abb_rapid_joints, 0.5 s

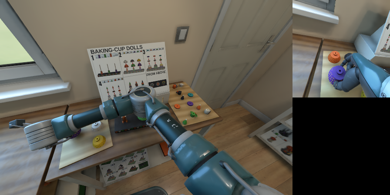R joints 84 -12 -94 90 -137 93 -52, 470 282 820, 11 32 -94, 94 -33 0, 35, tips 15 11 124, 15 78 126, 6 44 66, -10 41 59, -21 40 54. Torso joints 552. Base. Head -14 43. Camera 134 -20 1279, 71 -18 -68, -25 -97 0
MoveAbsJ [83.6,-11.7,-93.7,89.6,-137.5,92.6,-52.4], vmax, fine, tool0;
g_MoveTo 34.8;
Set_thumb [14.9,11.0,124.4];
Set_index [15.0,77.9,125.6];
Set_middle [6.4,43.7,66.2];
Set_ring [-9.6,41.2,59.0];
Set_little [-21.4,40.2,53.9];
Set_torso [552.2];
Set_base [0.0,0.0,0.0];
Set_head [-14.4,43.1];

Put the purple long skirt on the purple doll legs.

MoveAbsJ [93.5,-6.2,-88.9,98.3,-127.4,97.3,-50.9], vmax, fine, tool0;
g_MoveTo 19.8;
Set_thumb [15.0,17.2,124.3];
Set_index [15.3,72.0,125.2];
Set_middle [6.4,43.7,66.1];
Set_ring [-9.6,41.3,58.6];
Set_little [-21.1,40.2,54.0];
Set_torso [556.1];
